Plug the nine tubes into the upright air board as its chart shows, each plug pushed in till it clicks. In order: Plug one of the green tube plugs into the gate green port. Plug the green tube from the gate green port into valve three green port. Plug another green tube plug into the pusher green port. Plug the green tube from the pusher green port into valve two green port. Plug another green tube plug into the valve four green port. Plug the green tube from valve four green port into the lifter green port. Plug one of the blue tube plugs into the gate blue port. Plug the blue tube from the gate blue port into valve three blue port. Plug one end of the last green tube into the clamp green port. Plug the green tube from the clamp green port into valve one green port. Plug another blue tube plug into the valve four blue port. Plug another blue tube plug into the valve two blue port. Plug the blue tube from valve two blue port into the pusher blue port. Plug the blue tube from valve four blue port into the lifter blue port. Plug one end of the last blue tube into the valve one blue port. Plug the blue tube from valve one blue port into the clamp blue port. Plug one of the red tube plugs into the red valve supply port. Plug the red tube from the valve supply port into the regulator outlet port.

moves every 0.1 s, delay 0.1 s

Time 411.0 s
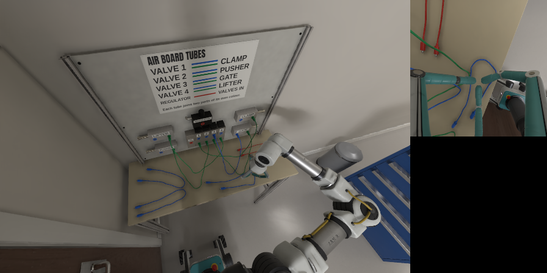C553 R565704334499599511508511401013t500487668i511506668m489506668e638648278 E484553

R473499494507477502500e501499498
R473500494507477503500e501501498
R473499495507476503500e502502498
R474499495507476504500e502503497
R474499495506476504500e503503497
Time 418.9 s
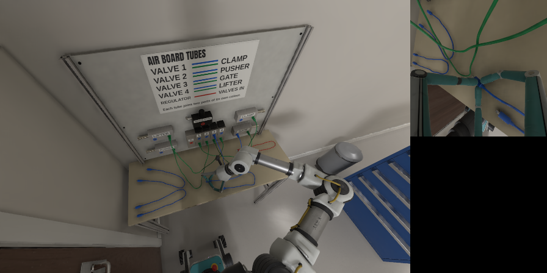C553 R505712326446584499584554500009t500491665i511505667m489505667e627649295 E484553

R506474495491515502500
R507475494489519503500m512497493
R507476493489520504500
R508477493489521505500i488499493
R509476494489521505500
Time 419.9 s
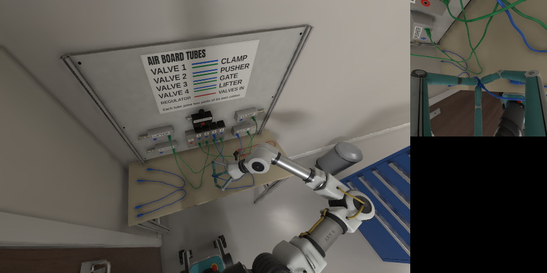C553 R513690326436577507561556443010t500491666i511505667m489505667e636649282 E484553

R525458518493521509500
R524462520493521510500t500499501
R522470524494521511500
R519477527495521511500
R517483530496521511500
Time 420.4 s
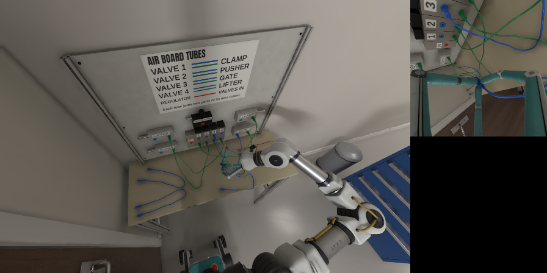C553 R522674335430569520533555423010t500490667i511505666m489505667e641651273 E484553

R516488532497522512500
R515491533498522512500
R512495534499522512500
R508501534500521512500m512499494
R503507535501521512500
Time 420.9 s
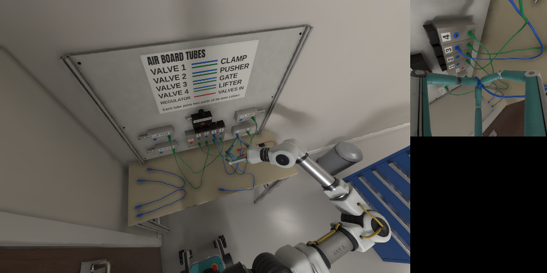C553 R528670351429558539498554416010t500490667i511505666m489505666e644654267 E484553

R500511535501520511500
R496512535502517510500
R493512536502513507500
R491511537501508504500
R489509538501505502500
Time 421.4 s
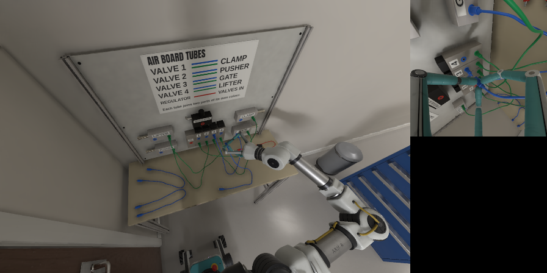C553 R528674367433548557471553420010t500490667i511505666m489506667e643654268 E484553

R490507531e490493522
R493504518e494495513
Re498495505
hold
hold
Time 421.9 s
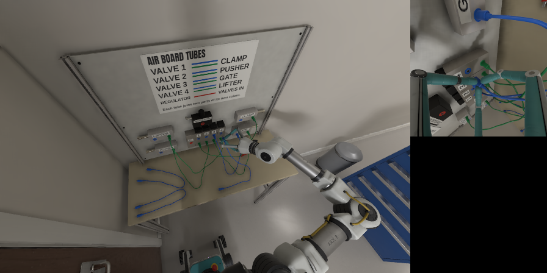C553 R525676377434547559468553422010t500490667i511505666m489506667e640652276 E484553

hold
hold
R497498503
R495499507
R494499510i488499494
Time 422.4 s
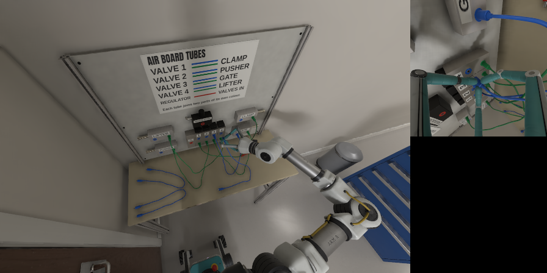C553 R525676378434547559468553422010t500490667i511505666m489506667e640651276 E484553

R493499511499501499500
R495498509
R495498507t500501500
R497498505
R498499504501501500500
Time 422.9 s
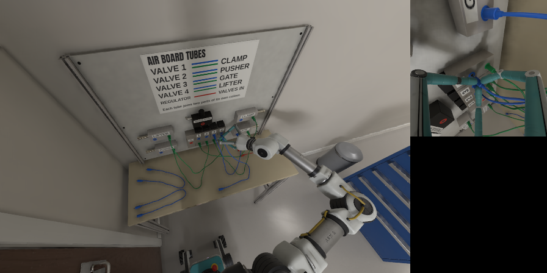C553 R523676382435548559468553421010t500490667i511505667m489506667e637650280 E484553

R499498503504504501500
R499497502507507502500
R499496502507507502500
R499496501
Rt500504495i490494495m509494495
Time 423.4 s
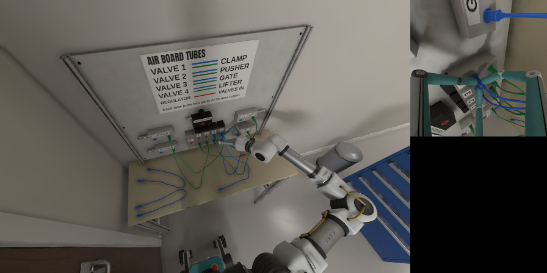C553 R523676384438543566462557427011t500491667i511507666m490507666e637649280 E484553

hold
Rt500503497
R499498500
Ri490496496
R499499500502502501500
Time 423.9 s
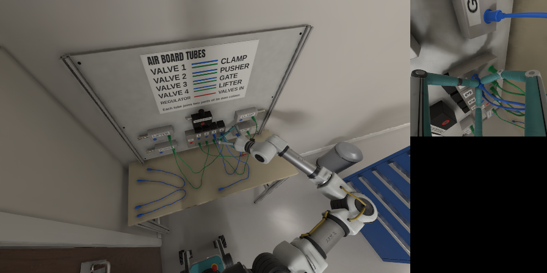C553 R524676384438542567461557428008t500494663i511505666m490506666e637649280 E484553

R498499500506506501500
R498499501509509502500t500501500
R498499501511511502500i490497495
R498498502512512503500
R498498502512513503500
